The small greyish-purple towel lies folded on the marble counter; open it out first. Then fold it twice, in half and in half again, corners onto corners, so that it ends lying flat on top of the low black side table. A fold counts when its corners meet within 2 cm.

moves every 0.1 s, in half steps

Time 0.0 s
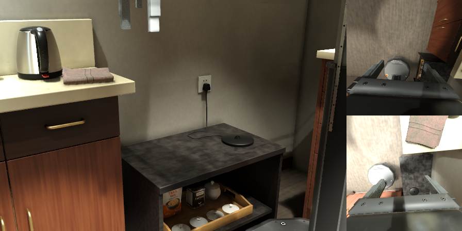C517 R478500543500600500443500582110e517426603 L483511432500600500443500582110e552480435

R506496503500500500460 L504498499
R497502504500502500460
R484514500500504502460
R474524495500506500500
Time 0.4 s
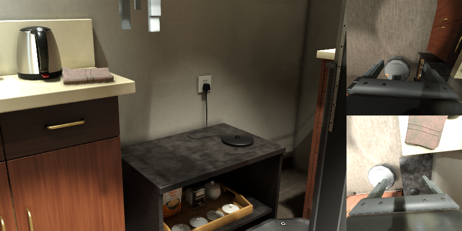C517 R475502543500600500445500584089e516439604 L483511432500600500443500582110e552480435

R471526492500506500460
R463532489502506500500
R451542485502510502500 L506498499
R446548483500512502500
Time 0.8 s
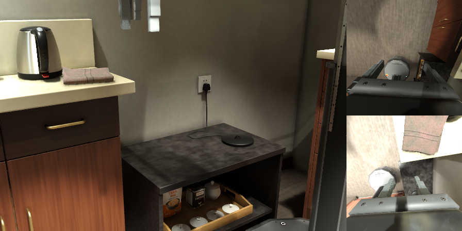C517 R465510540500600500451500587056e512468597 L483511432500600500443500582110e552480435

R444550484500512500500
R442550484502510500500 L504498501
R440548484502510502500
R440548484500512502500
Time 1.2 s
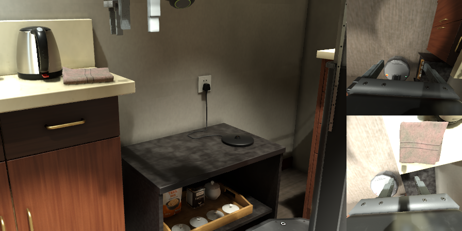C517 R451522536501600500458501591056e507486582 L483511432500600500443500582110e552480435

R441548486500512502500
R441548486502512502500
R441548486502510502500
R440548484501510504500
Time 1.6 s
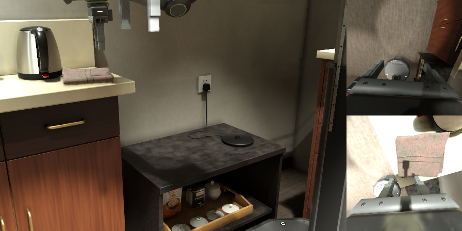C517 R438533533501600500466501594056e502493567 L483511432500600500443500582110e552480436

R439546486501512504500
R459532490500508502500
hold
R499498504
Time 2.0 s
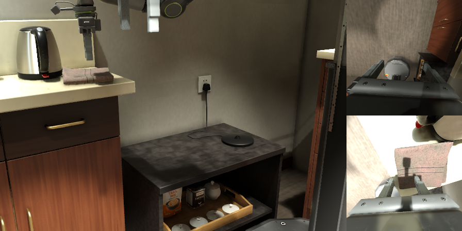C517 R430539530501600500470501595056e498494557 L482511432500600500443500582110e552481436

R503496504
hold
hold
hold
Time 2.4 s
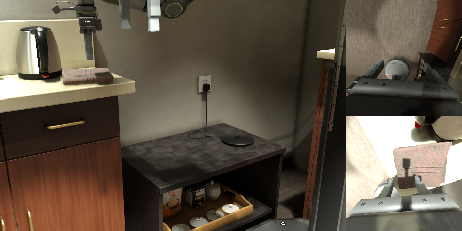C517 R430539531500600500470500596056e499494557 L483511432500600500443500582110e552481436

R504496499
hold
hold
R504496501
hold
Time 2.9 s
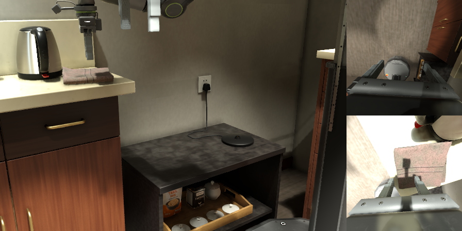C517 R430539531500600500470500596056e499494558 L483511432500600500443500582110e552480436

R504504499
R504528501
R504548503
R504546501
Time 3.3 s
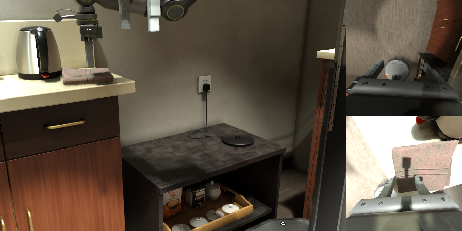C517 R431546531500600500470500596056e500496556 L483511432500600500443500582110e552481436

R504534501
R504526501
R504520501
hold
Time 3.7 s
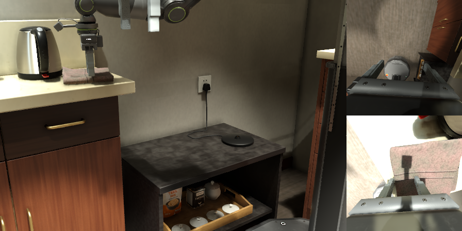C517 R431552531500600500470500596056e501498555 L483511432500600500443500582110e552481436

hold
hold
R504498501
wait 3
R504500501
R504504501
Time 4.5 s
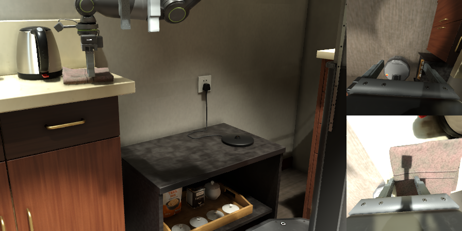C517 R431553531500600500470500596056e501498555 L483511432500600500443500582110e552481436

hold
R504498499
hold
hold
R504500499
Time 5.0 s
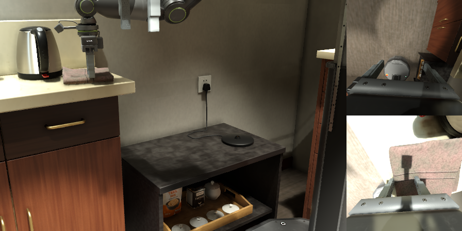C517 R431553531500600500470500596056e501498555 L483511432500600500443500582110e552480436

R504504499
hold
hold
R504498501
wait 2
R504500501
R504504501
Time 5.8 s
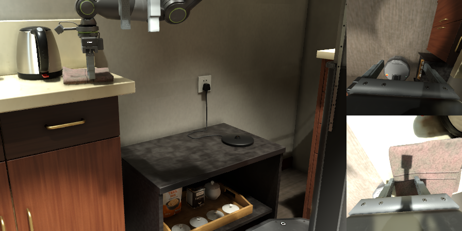C517 R431554531500600500470500595056e501498554 L483511432500600500443500582110e552480436

hold
hold
hold
R504498499500500500494
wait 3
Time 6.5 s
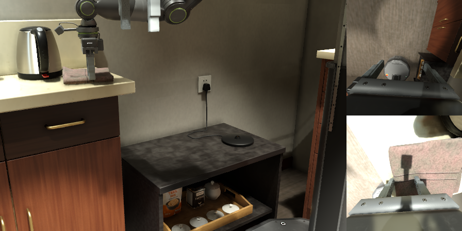C517 R431555531500600500470500595056e501499554 L483511432500600500443500582110e552480436

hold
R502500500500502500494
hold
R504498499500500500494
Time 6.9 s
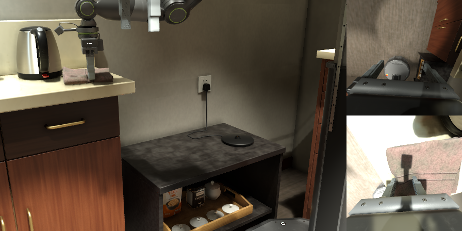C517 R431555531500600500471500596044e501498554 L483511432500600500443500582110e552480436

hold
R504500501500500500494
hold
R504498501500500502494
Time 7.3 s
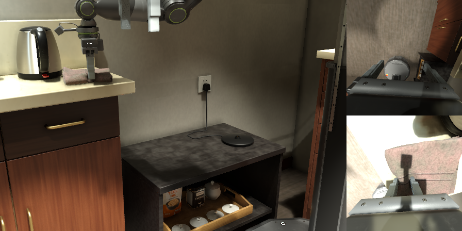C517 R431555531500600500471500596033e501499554 L483511432500600500443500582110e552480436

hold
R502500498500500500494
hold
R504498499500500500494
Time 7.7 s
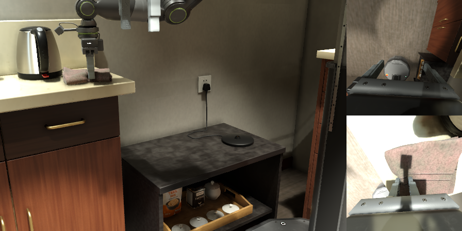C517 R431555531500600501471499596022e501499554 L483511432500600500443500582110e552480436

hold
R504498501498500500494
hold
R502500500500500500495
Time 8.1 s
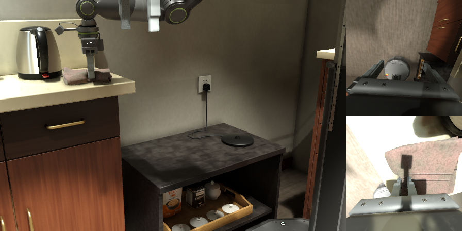C517 R431555531500600500471500596015e501499554 L483511432500600500443500582110e552480436

hold
R504498501500500500495
hold
hold
R505464505
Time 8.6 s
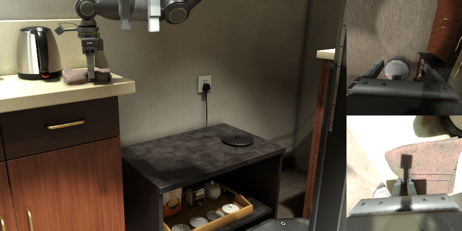C517 R431555531500600500471500596013e501498554 L483511432500600500443500582110e552480436

R509426507
R511412510
R511412512498500502500
R513418512497500504500
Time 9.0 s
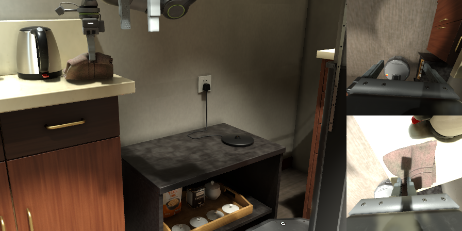C517 R432538533499600500471500596013e500494562 L483511432500600500443500582110e552481436

R518424515497500506500
R526436518495502505500
R533448523495508505500
R543462528496518503500
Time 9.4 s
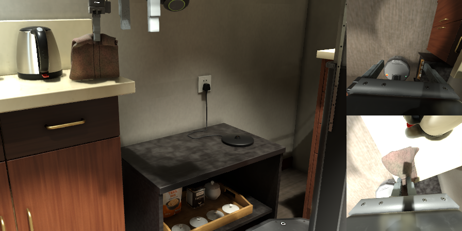C517 R437524537495600497473501596013e502487574 L483511432500600500443500582110e552481436

R550472531498528500500
R556484534500534498500
R561494538503534494500
R567500541503534490500
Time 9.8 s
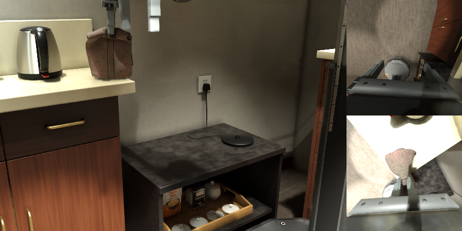C517 R449520545496600499496501600013e509480589 L483511432500600500443500582110e552480435

R569502542506536489504
R571504542508536487500
R573506542510534487500
R575508544510534489500
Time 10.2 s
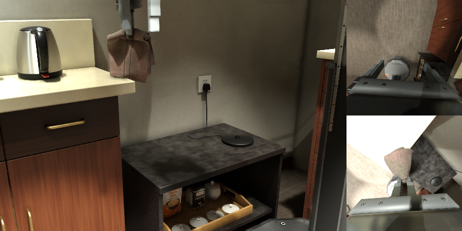C517 R464522555505600505522494597013e517470600 L483511432500600500443500582110e552480435

R579512545510532489500
R579514543510526489500
R577514541512520489500
R579516541513518492500
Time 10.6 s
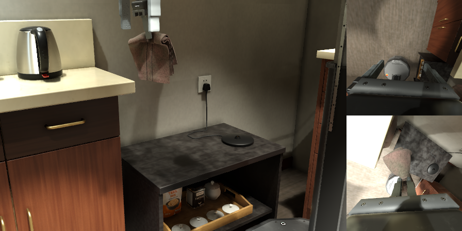C517 R480526564514598511540484590012e523454609 L483511432500600500443500582110e552480435

R581520543513518492500
R581522543513516492500
R583522541513516494500
R585524542513516494500
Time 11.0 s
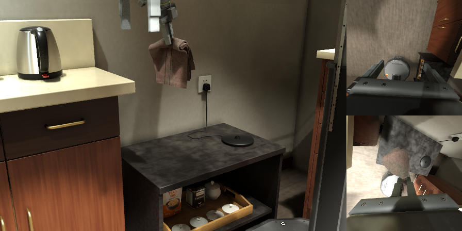C517 R498532574521596519550473582012e525438610 L483511432500600500443500582110e552480435

R587524544513516492500
R587524544513518492500
R587524544513516492500
R587524542513516492500
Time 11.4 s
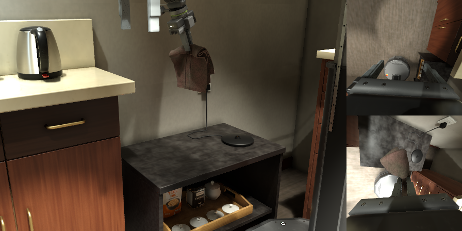C517 R516538583529592525557462573012e528434612 L483511432500600500443500582110e552480435

R587524544513516494500
R585524544513516494500
R585526542513516492500
R585526542513516492500
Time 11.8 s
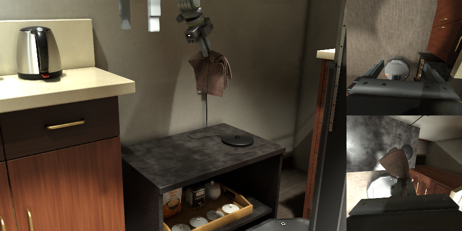C517 R535545593538588529563453561012e542442618 L483511432500600500443500582110e552480435

R585526542515516492500
R585526542515516492500
R580526537513516494500
R549514523
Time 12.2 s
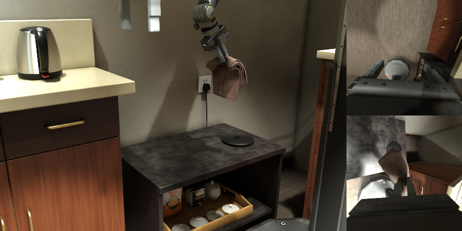C517 R553551602546583532567444548012e560452622 L483511432500600500443500582110e552480435

R517502506502502498500
hold
R498498498502502500504
hold
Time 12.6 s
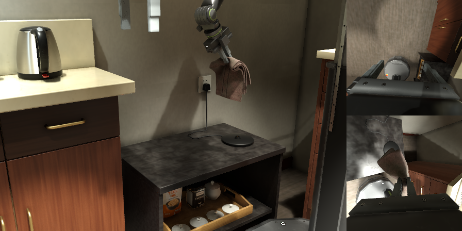C517 R554552603547582533567443547012e562453622 L483511432500600500443500582110e552480435

hold
R504498501
hold
R502500500 L504500499
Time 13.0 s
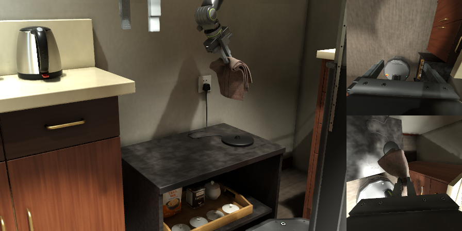C517 R554552603547582533567443547012e562453622 L483511432500600500443500582110e552480435

R502506500e498512500 L504506499e498504500
R502516498e498520500 L504516501e498514500
R502524498e496528499 L502526500e498522500
R502534500e498538500 L502534500e498530500
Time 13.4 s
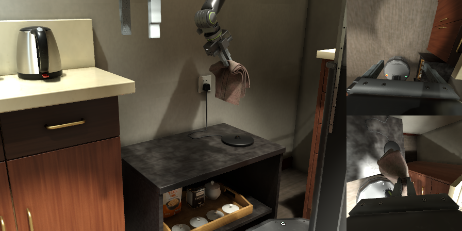C517 R554556603547582533568443547012e562457622 L483515432500600500443500582110e552484435

R502542500e502550498 L504540499e498538500
R502550498e510562497 L504550499e500542500
R504546499e508558499 L504548499e500540500
R504540501e502546500 L504540501e498538500
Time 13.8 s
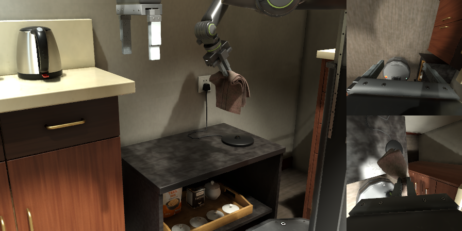C517 R554565603547582533568443547012e564469622 L483525432500600500443500582110e552494435

R502538500e496542499 L504536501e498536500
R502542500e500548500 L504542501e498538500
R502538500e498544500 L504540499e498538500
R502538500e498542500 L504538499e498536500
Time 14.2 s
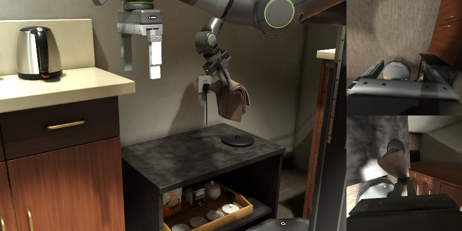C517 R554576603547582533567443547012e564478622 L483535432500600500443500582110e552503435

R502536498e496540499 L504536499e498536500
R502538498e498544500 L502538500e498536500
R502540500e500546500 L502540500e498536500
R502538500e498542500 L504538499e498536500
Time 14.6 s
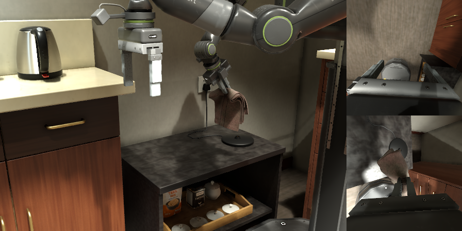C517 R554585603547582533567443547012e564488622 L483544432500600500443500582110e552512435

R502536498e498540500 L504536499e498536500
R504538499e498542500 L504538499e498536500
R502540500e500546500 L502540500e498538500
R502538500e498542500 L502538500e498536500
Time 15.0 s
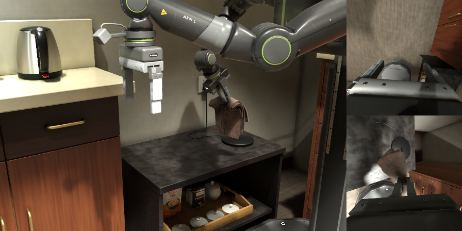C517 R555593603547582533567443547012e564497622 L483552432500600500443500582110e552521435

R502536500e496540499 L504536501e498536500
R502538500e498542500 L504538499e498538500
R502538500e498544500 L502540498e498538500
R502536500e496540499 L502538500e498536500
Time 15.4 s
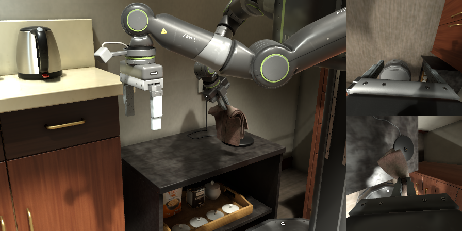C517 R554602603547582533567443547012e564505622 L483561432500600500443500582110e552530435

R502530498e490532501 L504530501e496534499
R502522498e484518500 L504520501e496528499
R502512500e490512501 L502512498
hold
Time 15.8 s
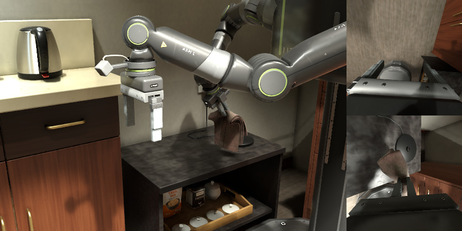C517 R554608603547582533567443547012e562509622 L483567432500600500443500582110e552536435

hold
hold
hold
hold
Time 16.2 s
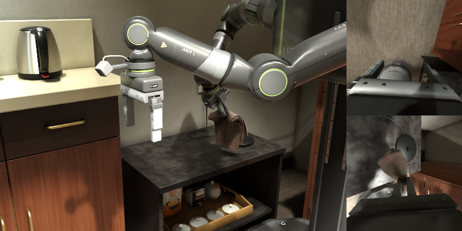C517 R554608603547582533567443547012e562509622 L483567432500600500443500582110e552536435

hold
hold
L504498501
hold
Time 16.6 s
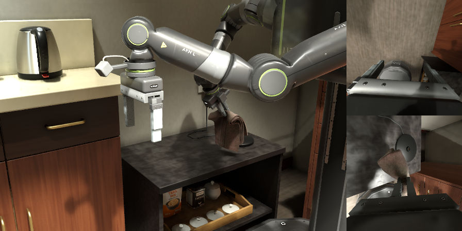C517 R554608603547582533567443547012e562510622 L483568432500600500443500582110e552536435

hold
hold
hold
hold
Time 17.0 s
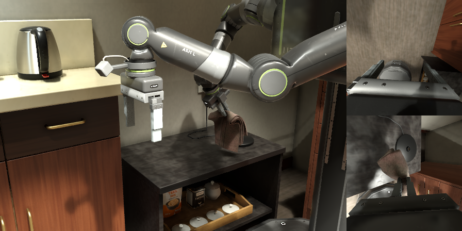C517 R554608603547582533567443547012e562510622 L483568432500600500443500582110e552536435

hold
hold
hold
hold
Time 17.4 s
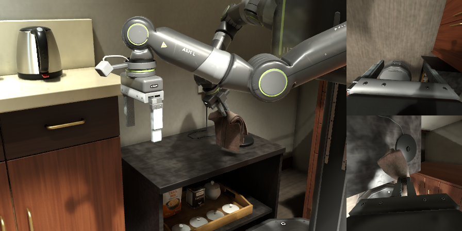C517 R554608603547582533567443547012e562510622 L483568432500600500443500582110e552536435

R485526490498500502500
R469556478495500505500
R465566475495500509500
R465566475494500511500
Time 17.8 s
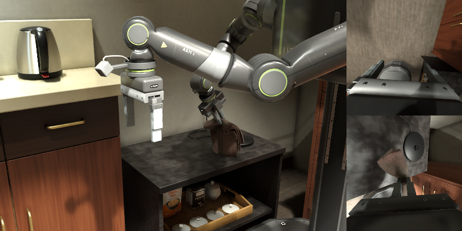C517 R550616600545584530569446548012e569526620 L483568432500600500443500582110e552536435

R465566475494500513500
R465566475492500515500
R467566475490500517500
R467564475490500517500
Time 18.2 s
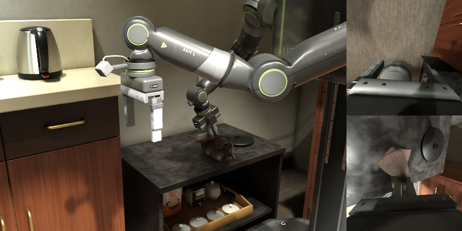C517 R541633594536590524574457551012e573543612 L483568432500600500443500582110e552536435

R465556475490500517500
R463546475490500515500
R461538473492500515500
R461532473492500515500
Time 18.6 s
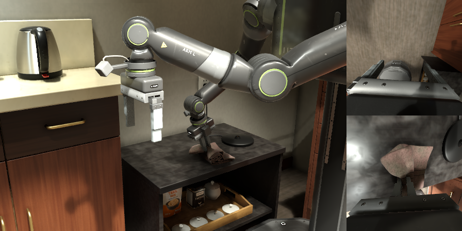C517 R532645588526595518578469554011e573552606 L483568432500600500443500582110e552536435

R463530473490500515500
R463528475490500513500
R478516483
R495504493499500504500
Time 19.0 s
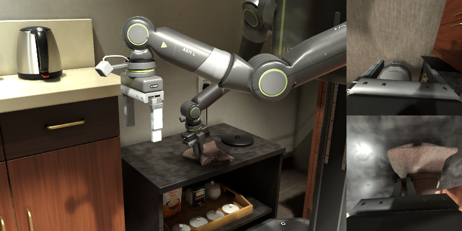C517 R525650583518598512580478556011e572557602 L483568432500600500443500582110e552536435

hold
R502498500
hold
hold
R500498500
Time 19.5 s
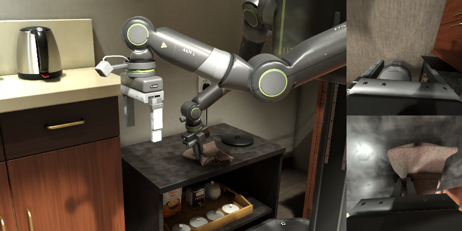C517 R525650583518598512580478556011e572557602 L483568432500600500443500582110e552536435

R498498500
hold
hold
hold
R502500500498500502529
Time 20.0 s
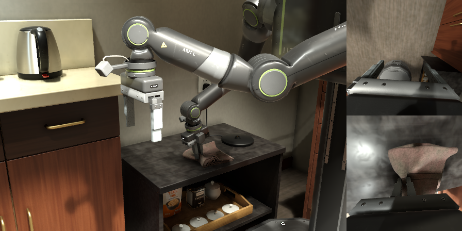C517 R525650583518598512580478556011e572557602 L483568432500600500443500582110e552536435

hold
R502498500500500500500
hold
hold
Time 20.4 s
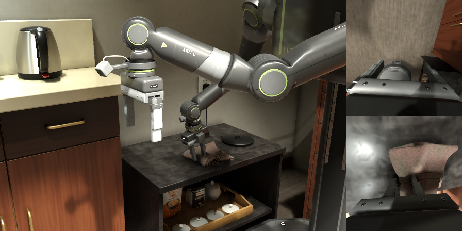C517 R525650583518598512580479556040e572557602 L483568432500600500443500582110e552536435

hold
R502486500
R502462500
R504448501
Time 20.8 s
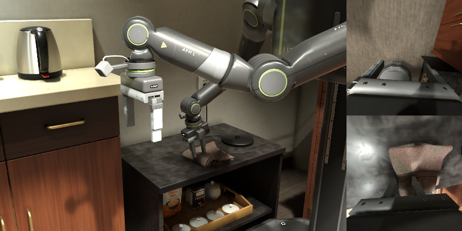C517 R525645583517598512580479556040e571554605 L483568432500600500443500582110e552536435

R508448503
R519458511497500504494
R535474523495500509500
R554488535490500513500
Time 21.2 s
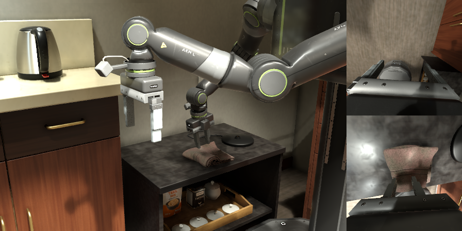C517 R529638586514598510581483556040e573543612 L483568432500600500443500582110e552536435

R565498543490500515500
R569504545490500517500
R569506545490500517500
R554504535492500513500
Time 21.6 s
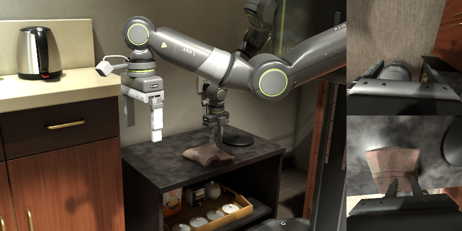C517 R545639597502600501582498557034e586529617 L483567432500600500443500582110e552536435

R526500516
hold
hold
hold
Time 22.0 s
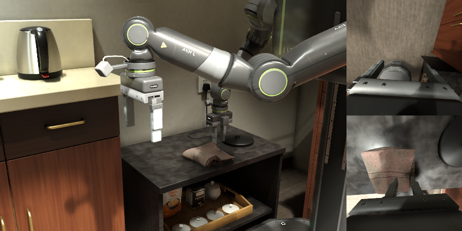C517 R546639598500600500582500557034e589527617 L483568432500600500443500582110e552536435

R506524501500512500500
R510548501500522500500
R508546499500516500500
R506534501500508500500
